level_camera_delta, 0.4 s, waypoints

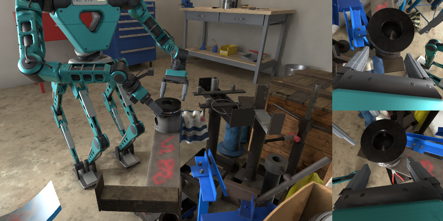R -55 401 836, 54 79 30, 48 0 -88, 94. L 30 401 939, -19 79 -59, -95 0 31, 91. Camera 1000, 0 45 89, 100 0 0

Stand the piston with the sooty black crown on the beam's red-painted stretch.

R515512516500500500489 L488511482500500500492
